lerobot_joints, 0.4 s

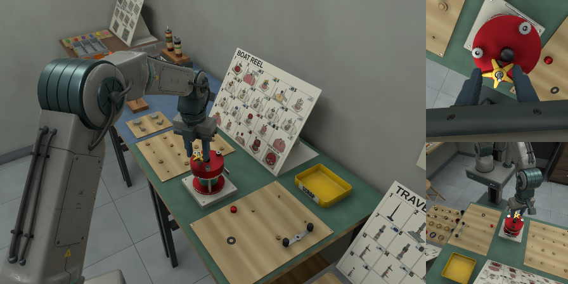R joints -53 37 -5 84 3 60 1, 429 443 142, 0 -1 -100, 73 -68 1, 41. Torso joints 481. Camera 266 -257 731, 23 76 -61, 94 -33 -5
{"j1.pos": -53.4, "j2.pos": 36.6, "j3.pos": -4.8, "j4.pos": 83.6, "j5.pos": 2.9, "j6.pos": 60.3, "j7.pos": 0.9, "grip.pos": 37, "t1.pos": 480.9}

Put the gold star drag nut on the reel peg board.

{"j1.pos": -45.3, "j2.pos": 36.6, "j3.pos": 7.3, "j4.pos": 83.8, "j5.pos": -5.1, "j6.pos": 60.6, "j7.pos": -42.5, "grip.pos": 28, "t1.pos": 480.9}
